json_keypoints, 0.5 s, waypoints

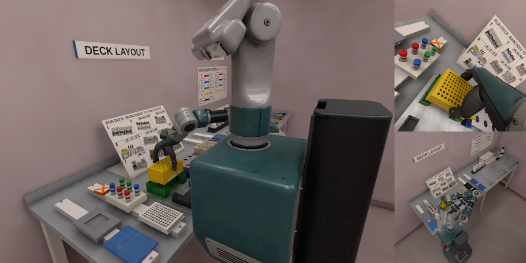R 456 -201 112, -1 0 -100, 100 0 -1, 74, tips 15 3 124, 24 92 125, 6 93 125, -11 43 56, -22 42 51. Base. Camera -66 356 489, 52 -80 -30, -84 -54 -4
{"arm": {"points": [456.6, -200.8, 232.3, 408.5, -201.1, 112.6, 502.8, -200.9, 111.9], "thumb": [14.9, 3.3, 124.4], "index": [23.5, 92.5, 125.5], "middle": [6.1, 92.7, 125.3], "ring": [-10.5, 42.6, 56.0], "little": [-22.0, 41.8, 50.9]}, "base": [0.0, 0.0, 0.000]}

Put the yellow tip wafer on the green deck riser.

{"arm": {"points": [456.3, -202.1, 219.7, 415.9, -201.8, 99.9, 495.6, -201.5, 99.5], "thumb": [16.8, 33.2, 121.4], "index": [22.7, 76.8, 125.8], "middle": [5.8, 78.8, 124.2], "ring": [-10.7, 42.8, 55.9], "little": [-21.3, 40.9, 51.5]}, "base": [0.0, -0.2, 0.000]}
